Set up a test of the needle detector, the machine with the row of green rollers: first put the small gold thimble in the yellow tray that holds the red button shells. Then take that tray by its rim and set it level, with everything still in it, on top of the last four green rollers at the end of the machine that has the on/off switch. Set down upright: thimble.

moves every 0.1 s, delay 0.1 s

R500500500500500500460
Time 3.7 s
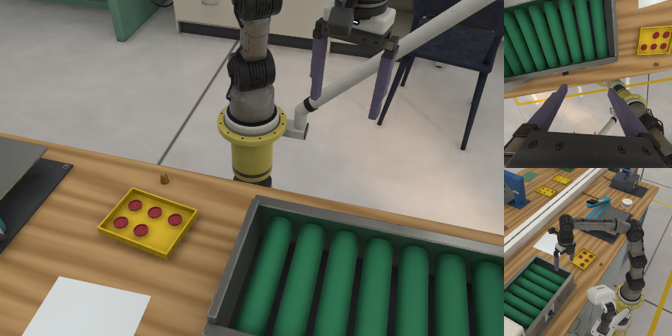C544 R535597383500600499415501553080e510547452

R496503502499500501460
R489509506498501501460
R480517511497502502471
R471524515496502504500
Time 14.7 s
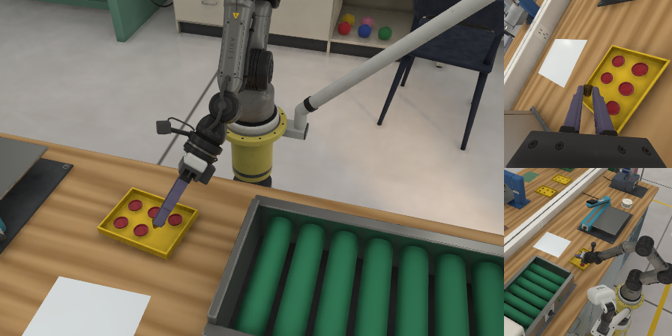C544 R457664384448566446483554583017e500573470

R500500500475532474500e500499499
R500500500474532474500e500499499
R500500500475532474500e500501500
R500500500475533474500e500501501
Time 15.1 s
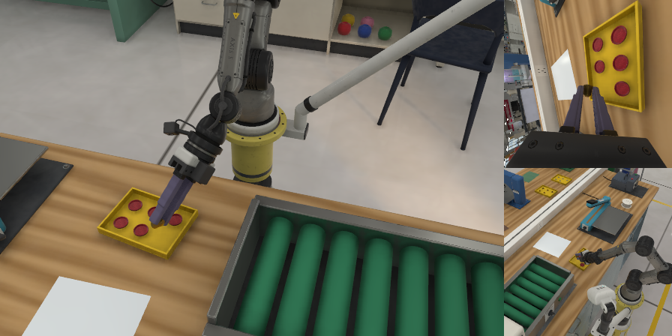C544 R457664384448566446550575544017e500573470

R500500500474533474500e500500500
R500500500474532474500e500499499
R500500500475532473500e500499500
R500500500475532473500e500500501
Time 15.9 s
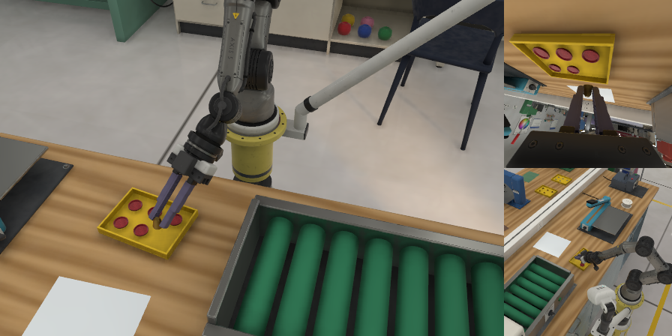C544 R457664383448566446577510438017e501574471

R500500500495506495500e500499499
R500500500498502498500
R500500500
hold
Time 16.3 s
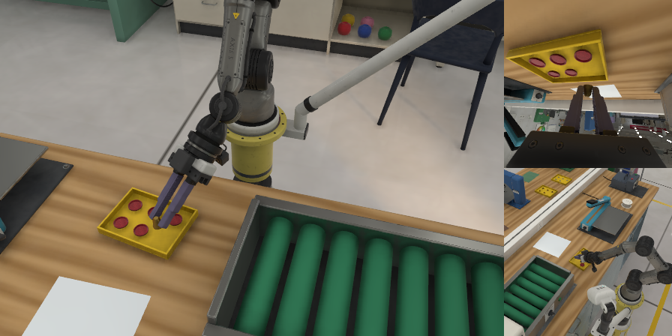C544 R457664383448566446572500431017e500573470

hold
R500507500
R500513500e498505492
R500516500e498504489
R500517500e498506489
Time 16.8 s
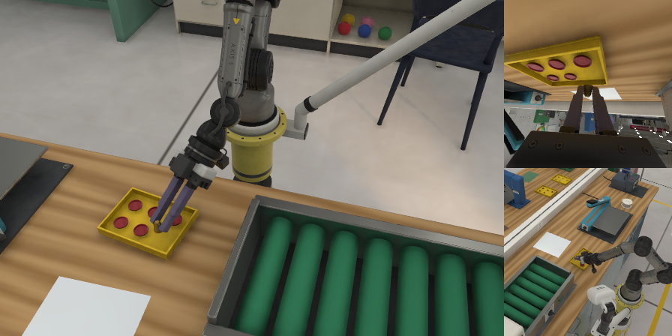C544 R457666383448566446572500431017e500574469

R500515500e498507492
R500511500e499505494
R500505500
hold
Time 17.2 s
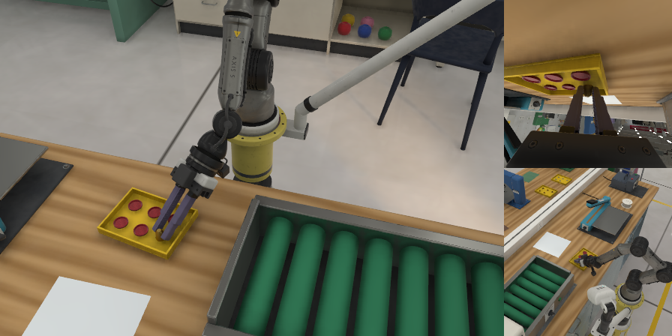C544 R457673383448566446572500431017e499577465

R500500500
hold
R500500500500500500509
hold
hold
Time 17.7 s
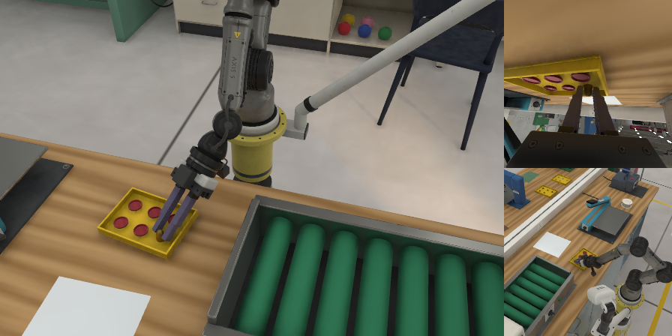C544 R457673383448566446572500431025e499577465

hold
hold
R500495500
R500489500
R500483500e500484502
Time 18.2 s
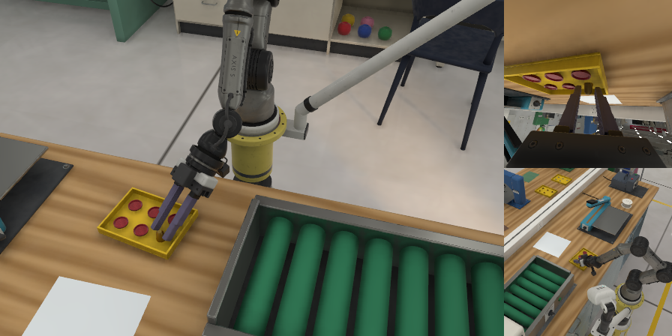C544 R457672383448566446572500431026e499577465

R500479500
R500482500
R500487500502499501500
R500493500508490508500
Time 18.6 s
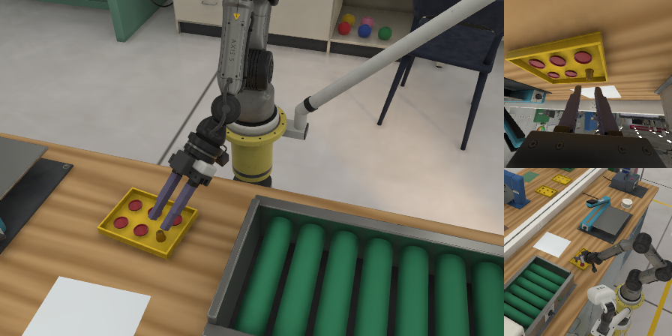C544 R457664384448566446572500431026e500570467

R500498500516479517500
R500500500522471524500
R500500500526467527500
R500500500528465528500
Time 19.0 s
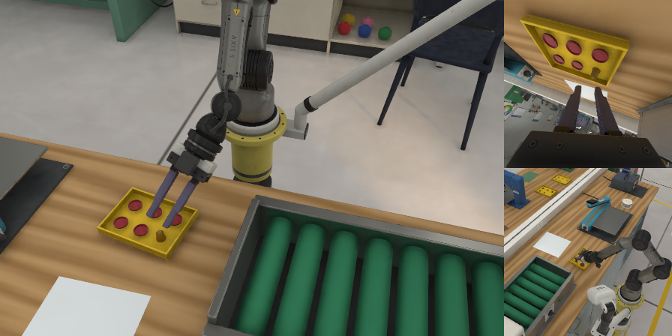C544 R457663384448566446585537463026e499566465

R500500500528465529500
R500500500528465529500
R500501499528465529500
R500501499528464529500
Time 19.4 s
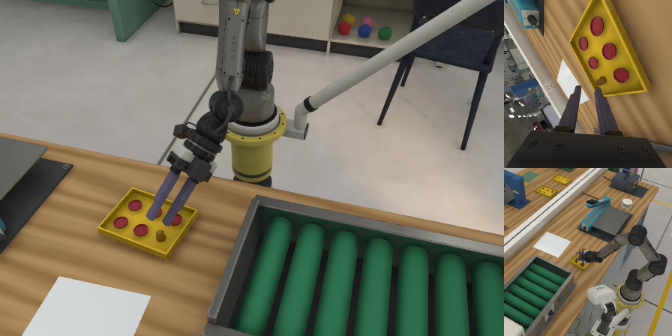C544 R457663384448567447563572529026e498561459

R500500500528464529500e497490485
R499500501528465529500
R500500500528465529500
R500500499528464529500
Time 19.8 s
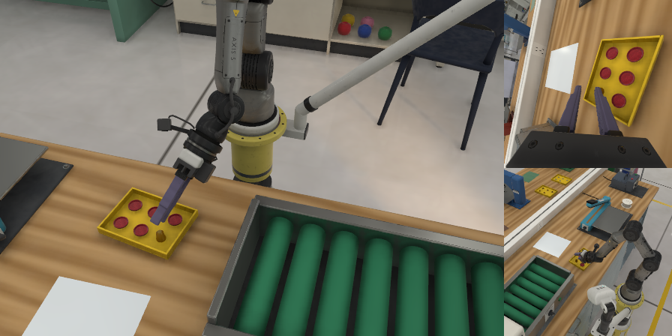C544 R457663384448567447510567574026e497558452

R500500500528464529500
R500500500528464529500
R500500500527465528500
R500500500524469525500
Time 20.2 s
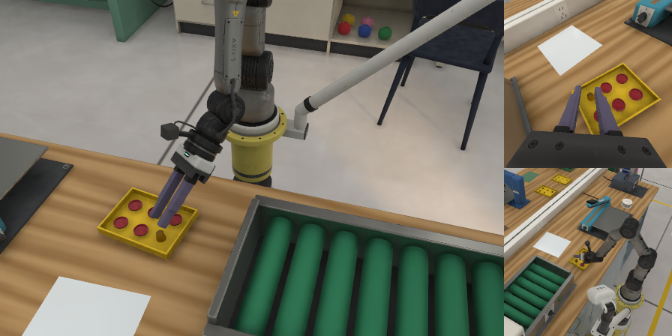C544 R457663383448567446439515578026e496555448

R499500501520475520497
R495500504512484511500
R489501508505493501500
R481501514501496495500
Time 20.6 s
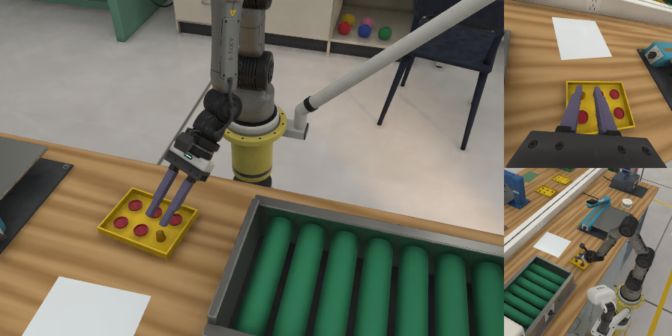C544 R456663385450568446418481554023e495554447

R476500518501496492500
R481499516501497494500e501508535
R489500511501498497497e512519537
R492500507501498498500e517526536
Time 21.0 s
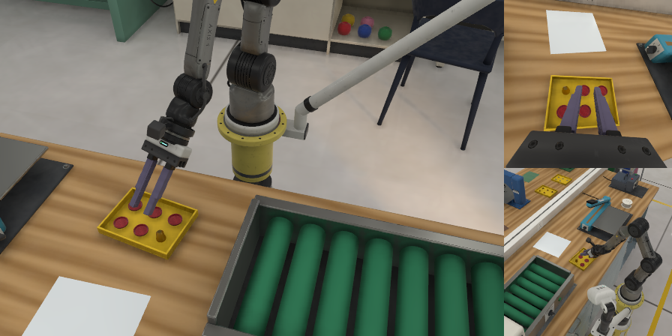C544 R447663391458572445414488549022e492555458

R493500506501499498500e519531533
R493501507501499498500
R493501507501499498500
R493501507501499498500e514531518
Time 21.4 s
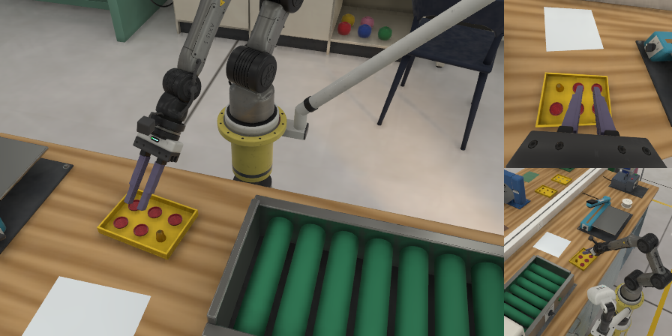C544 R444663394462574445413490547020e500568472

R493501506501499497500e510524511
R493501506501498498500e505513504
R488501510501498497500e500506498
R480501516502497494500e496503493
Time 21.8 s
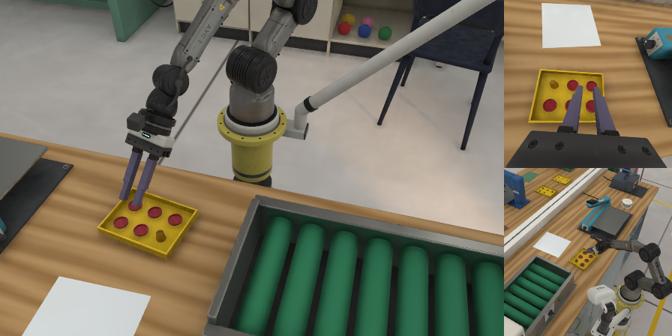C544 R441663396466576445411493545020e504578478

R479500517502496493500e491500490
R485500513501496495500e491498492
R491500508e493497495
R495501504e495495497
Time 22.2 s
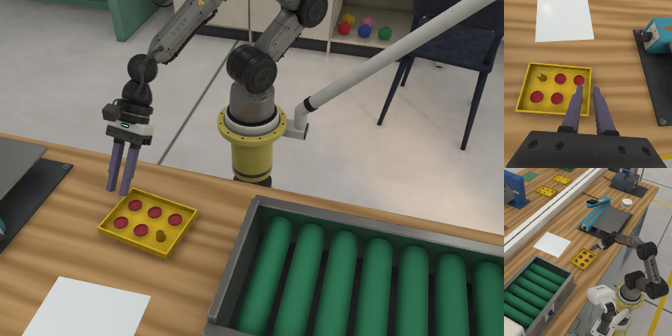C544 R433663403475580445409500541020e502579474

R498501501500500500500
hold
R500500500
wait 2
R499506497
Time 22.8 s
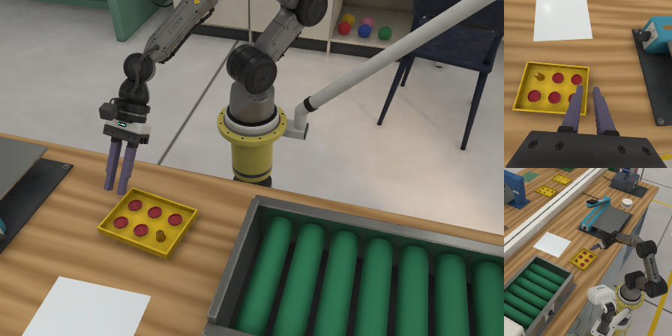C544 R432663403475580445409500540020e500577473

R497513493e488498491
R497517492e484498489
R497518494e486502490
R498516497500500500500
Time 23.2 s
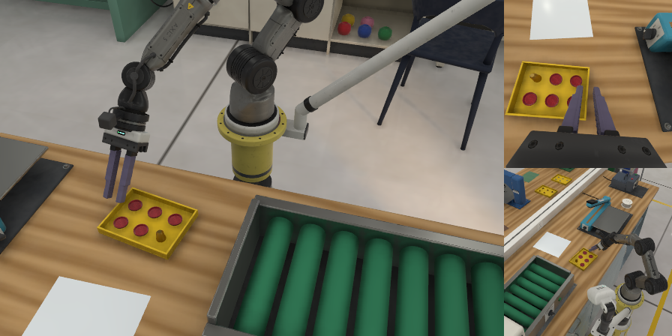C544 R432668401476580445409500540020e496577470

R499512499
R500506500
R500502500
hold
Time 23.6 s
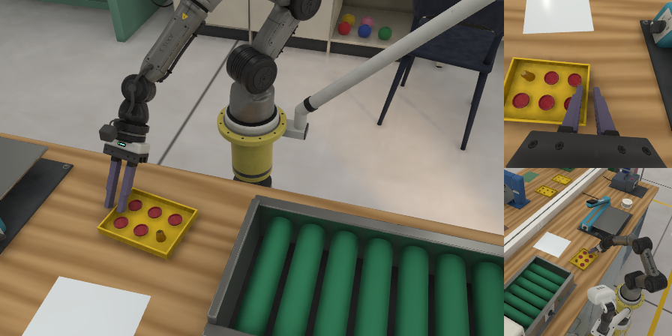C544 R431673400476580445409500540020e494579469

hold
R501500500500500500480
hold
R500500500
hold
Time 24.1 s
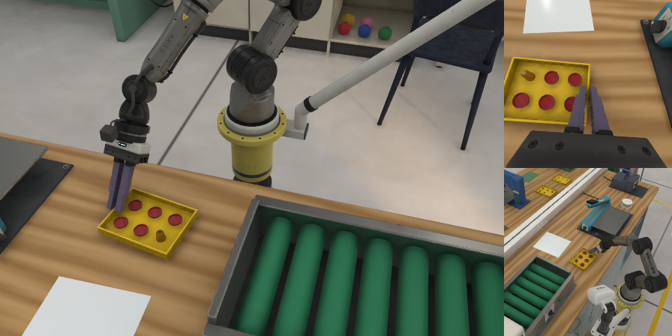C544 R431673400475580445409500540004e494579469

hold
hold
R501491499e498488498
R502482498e499479499
R506473494500498500500e503477501
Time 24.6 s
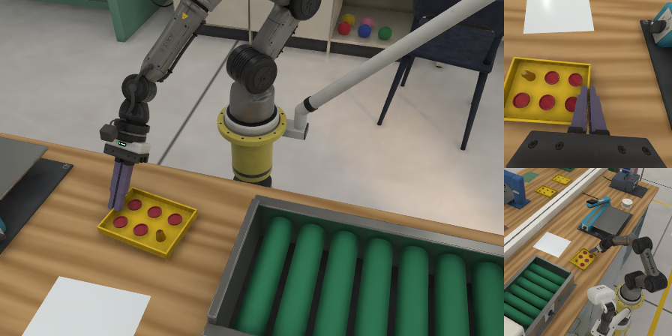C544 R431672400475580445409500540003e494577468

R512467490500494499500e507479504
R517464486500489499500
R520465484500484499500
R524464480500482500500
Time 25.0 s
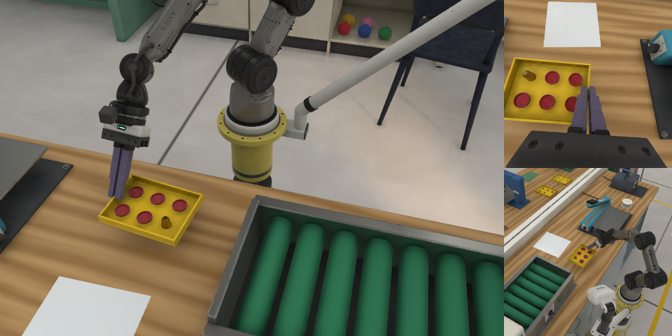C544 R436659396481580443405500532003e496568470

R529463476499482500500
R534466473499482499500
R536472471500483499500
R535480472500483500500
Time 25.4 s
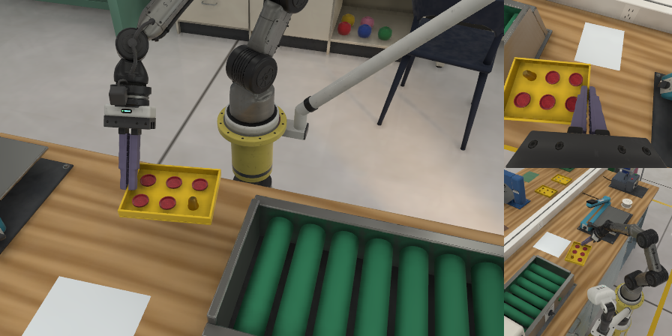C544 R448643386496580440400500506003e498563470

R533488474499482499500
R535494472499481499500e493504486
R539497469500481499500
R542499467500481499500
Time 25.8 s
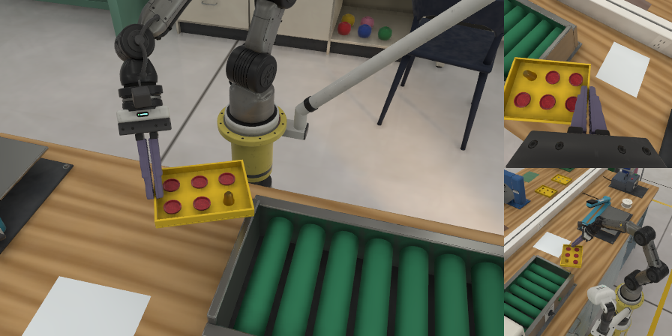C544 R461638376510580441402500482003e496562466

R542499467499482500500
R543500467499482500500
R543499466499481499500
R542500467500481499500
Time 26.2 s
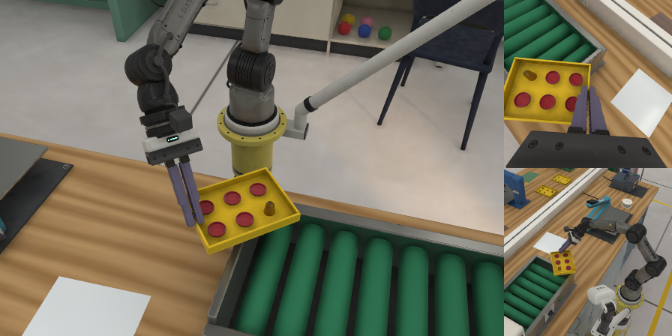C544 R482637360528580447412499453003e493563456

R539500469500482499500
R535501473500482499500
R531501476499482499500
R533504475499484499500
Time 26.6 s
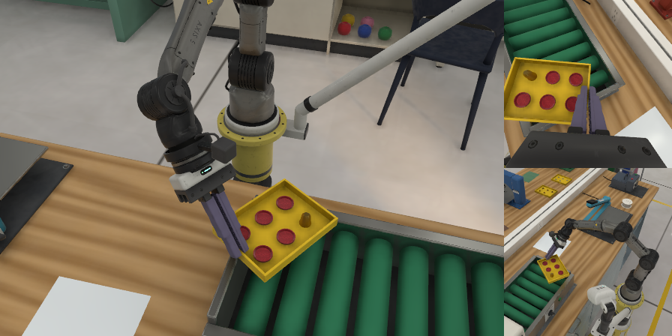C544 R499638346542580458429500430003e492566440

R536507472500487499500
R536510471500488500500e507521464
R533511474500488500500
R524509481500490499500
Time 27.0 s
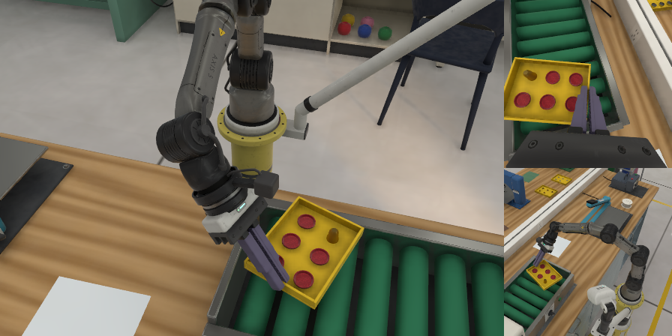C544 R514640335550580468446500416003e494573425

R515506488499493499500
R507503494
R503501498500499500500
hold
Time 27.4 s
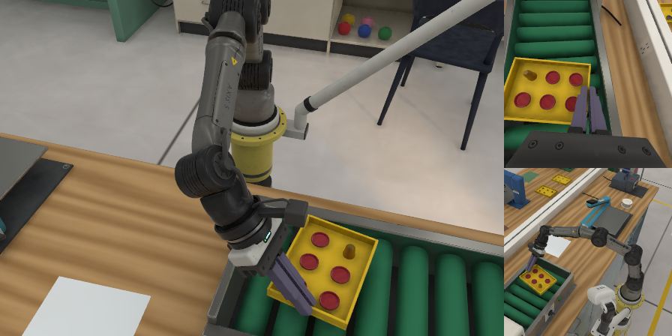C544 R522644329554580473455500410003e495579417

R500500500
hold
hold
R500505499
R500511498
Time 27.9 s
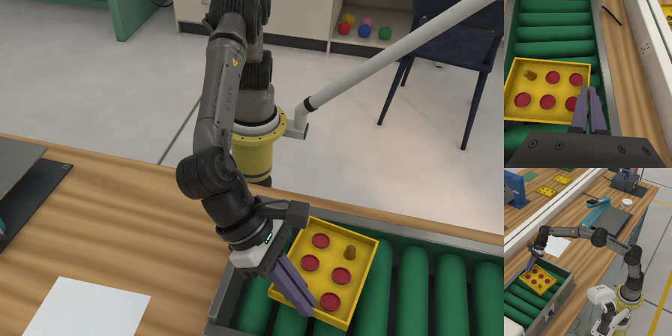C544 R522644328554580473456499410003e495579416

R500515498
R500516499501499499500
R500514500
R500510500500500500500
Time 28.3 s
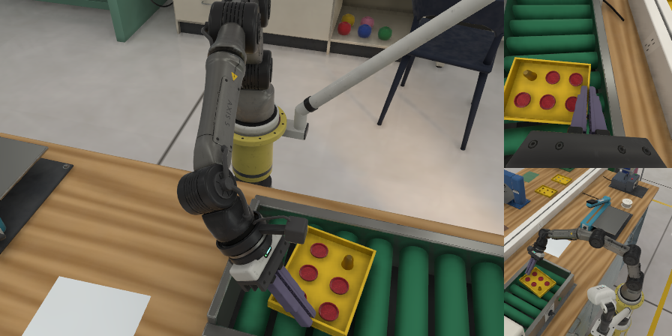C544 R522651328554580474457500410003e495581415

R500505500
hold
hold
hold
R500500500500500500517
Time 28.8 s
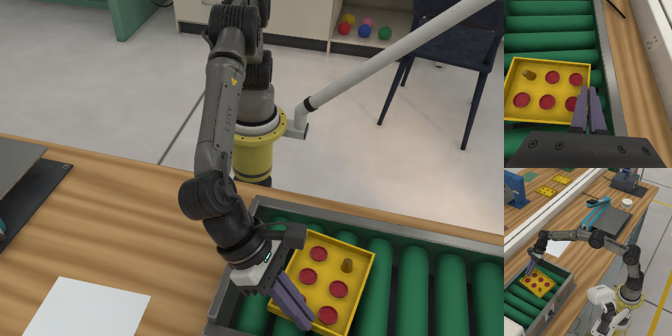C544 R522652328554580474456500410003e495582414

hold
hold
hold
R500495501
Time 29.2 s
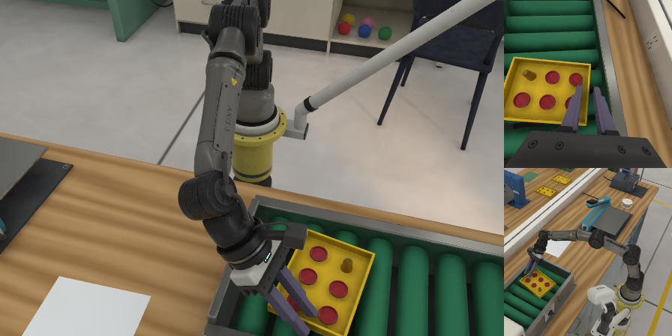C544 R522652328554580474456500410020e495582414

R499486501
R494473503500500500540
R488462505500500500540
R482457508500500500540
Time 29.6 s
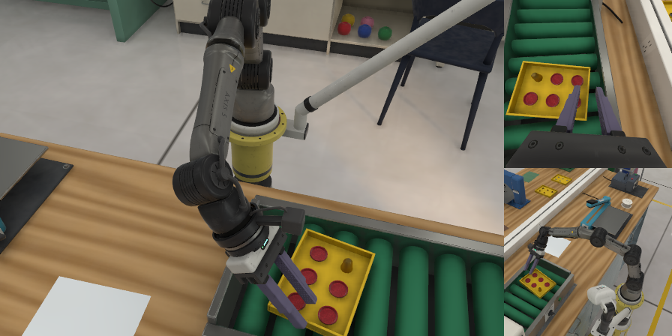C544 R520644329554580474456500410037e495580416

R477458511500500500536
R479465511
R485477508
R491487505
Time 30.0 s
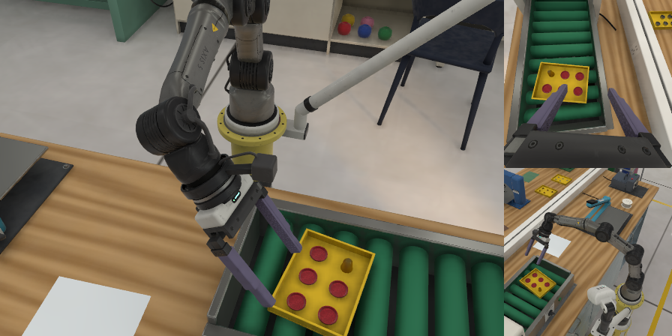C544 R512628333554580473456500410080e492573421

R495493502
hold
hold
hold
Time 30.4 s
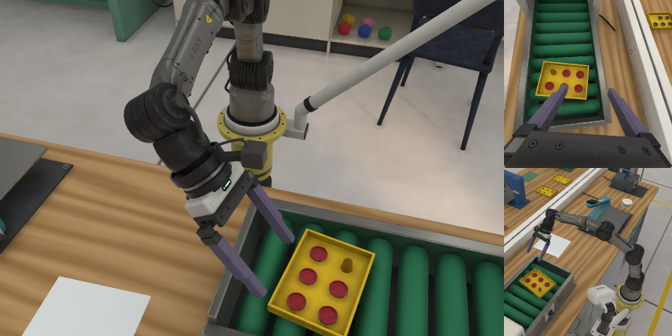C544 R510625334554580474456500410080e490571422

hold
hold
hold
hold
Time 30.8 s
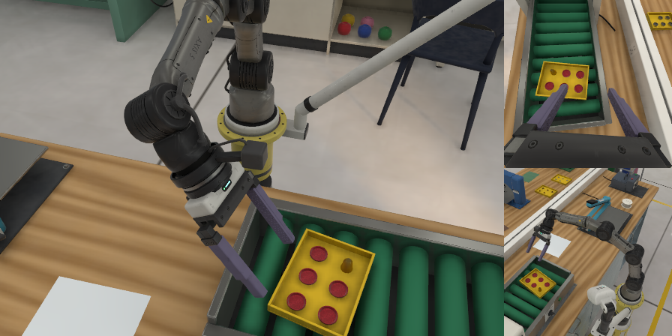C544 R510625334554580474456500410080e490571422

hold
hold
hold
hold
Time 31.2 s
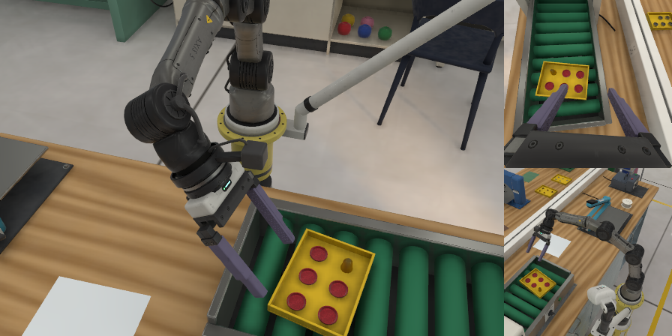C544 R510625334554580474456500410080e490571422

done
